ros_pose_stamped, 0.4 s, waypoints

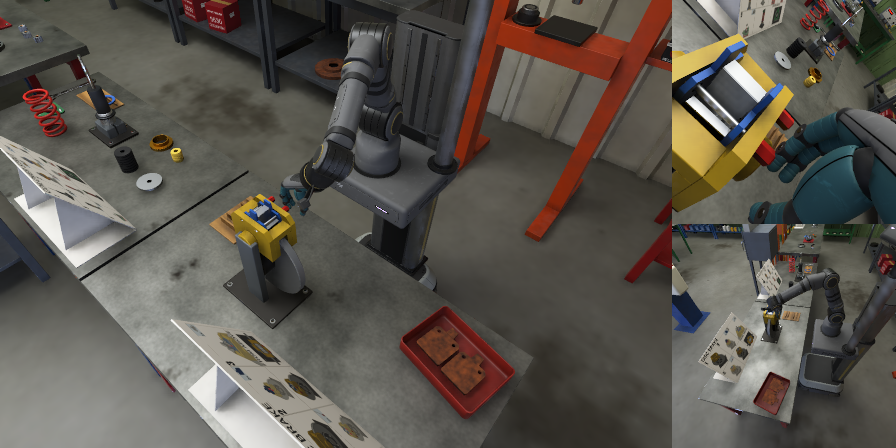R 436 45 277, -1 0 -100, -2 -100 0, 26, tips 13 20 105, 20 57 105, 6 59 105. Base. Camera 904 569 987, -51 -44 -74, -65 76 0
pose: {position: {x: 0.4357, y: 0.0447, z: 0.2767}, orientation: {x: 1.000, y: -0.010, z: -0.003, w: 0.000}}
gripper: {position: 0.0256}
thumb: {thumb_x: 0.0128, thumb_y: 0.0197, thumb_z: 0.1045}
index: {index_x: 0.0201, index_y: 0.0572, index_z: 0.1049}
middle: {middle_x: 0.0057, middle_y: 0.0587, middle_z: 0.1054}
base: {forward: 0.0000, left: 0.0000, turn_left: 0.000}

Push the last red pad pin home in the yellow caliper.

pose: {position: {x: 0.3865, y: 0.0528, z: 0.3000}, orientation: {x: 1.000, y: -0.004, z: -0.001, w: 0.000}}
gripper: {position: 0.0523}
thumb: {thumb_x: 0.0128, thumb_y: 0.0077, thumb_z: 0.1045}
index: {index_x: 0.0217, index_y: 0.0731, index_z: 0.1054}
middle: {middle_x: 0.0057, middle_y: 0.0707, middle_z: 0.1054}
base: {forward: 0.0001, left: 0.0000, turn_left: 0.000}
